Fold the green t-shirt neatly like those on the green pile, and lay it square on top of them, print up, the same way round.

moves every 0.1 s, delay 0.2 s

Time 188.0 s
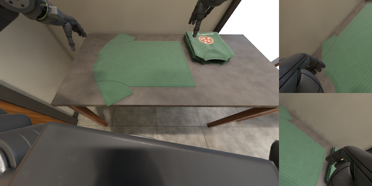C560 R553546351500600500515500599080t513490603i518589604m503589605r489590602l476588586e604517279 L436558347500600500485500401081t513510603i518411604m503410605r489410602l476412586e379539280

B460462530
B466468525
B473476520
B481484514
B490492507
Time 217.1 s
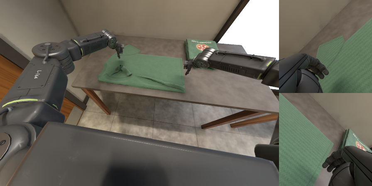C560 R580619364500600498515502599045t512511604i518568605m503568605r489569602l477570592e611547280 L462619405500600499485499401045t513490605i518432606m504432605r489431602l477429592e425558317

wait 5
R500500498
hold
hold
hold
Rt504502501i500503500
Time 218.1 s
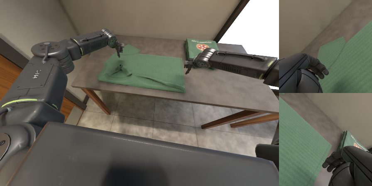C560 R580618365500600499515501599045t512511604i518568605m503568605r489569602l477570592e611545280 L463617405500600500485500401045t513490605i518432606m504432605r489431602l477429592e425557317

Rt524514499i501516498m500510502r500504500
Rt542533489i503534491m500531499r499513500l497507498
Rt540550474i504539484m500548489r498532495l494517493
Rt516557463i504533480m501542483r497544484l492525487
Rt492546467r497536481l493523485
Rt487526482i501509491m500509492l496513490
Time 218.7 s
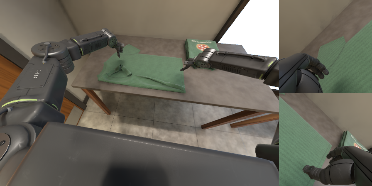C560 R580618365500600499515501599047t555541595i520601597m503600604r488585602l474578589e611545280 L463617405500600500485500401045t513490605i518432606m504432605r489431602l477429592e425557317

Rt496508493i499500500m500502498
Rt498495505i494482515m499486509r500496503l500499500
Rt493482511i491453525m499441512r502458518l502482511
Rt484471510i494432518m501419484r505423501l508448507
Rt475464500i498444506m502438464r505426468l512438483
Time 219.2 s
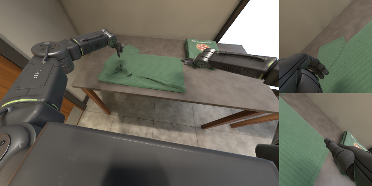C560 R580618365500600499515501599021t551584565i520614588m503620593r486619585l467600575e611545280 L463617405500600500485500401045t513490605i518432606m504432605r489431602l477429592e425557317

Rt477470494i500470498m502473463r503459459l510456464
Rt484480496i501490498m501494482l507486472
Rt492491497i500498499l503499487
Rt496497499i500499500r500500495l501500496
R493501499501500500500t498498498i500496499r500500496l500500497 L499501495501500500500t500495500i500505500m500505500r500505500l500504500
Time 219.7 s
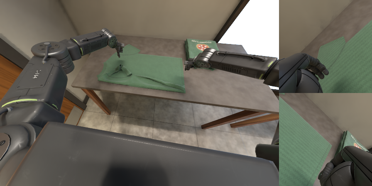C560 R580618365500600499515501599000t522541569i514545606m505537564r491534561l481532555e611545280 L463617405500600500485500401045t513490605i518432606m504432605r489431602l477429592e425557317

R480503498502500499500t499499499r500500497 L499503490502500500500
R465506498503500499500 L498505483503500499500t500495500i500505500m500505500r500505500l500504500
R454508498504500499500i500499500 L497507478503500499500t500495500i500506500m500505500r500505500l500504500
R445510499504500500500e476510523 L496508474504500499500t500495500i500506500m500505500r500505500l500504500e477499490
R438511499504500500500 L496510471504500499500t500495500i500506500m500505500r500505500l500504500
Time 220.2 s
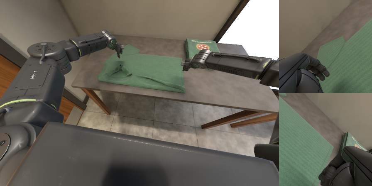C560 R575619365500600501515499599000t518537568i514540605m505537563r491534556l481533550e609546281 L462618403500600502485502401036t513485605i517437606m504437605r489436602l477433592e421557315

R434512499505500499500 L496510469504500499500t500495500i500506500m500505500r500505500l500504500
R433512499505500499500e462516527 L496511467504500499500t500494500i500506500m500505500r500505500l500505500
R433512499505500499500e458516526 L496511467504500499500t500494500i500506500m500505500r500505500l500505500
R435513499505500500500e456516524 L497511468504500499500t500494500i500506500m500505500r500505500l500505500
R438513498505500500500e455518521 L498510470504500499500t500494500m500505500r500505500l500505500
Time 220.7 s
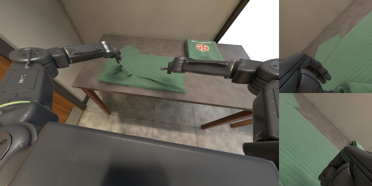C560 R548625365502600508515492599000t518537568i515539604m505537563r491533556l481533550e597553292 L461623391501600509485509402019t513478605i517446606m504445605r489444602l477440592e410558309

R442513497505500500500e456519517 L500509473504500499500t500494498i500504499m500502499r500504500l500507500
R448511497505500499500e458517513 L500508475504500499500t501484494i500508497m500505498r500503500
R454509497e462514509 L499507478t499499500i500499500m500502500
R467508497503499500500e471512506 L499509483502501500500i500497501
R482510497e483510502 L500512490
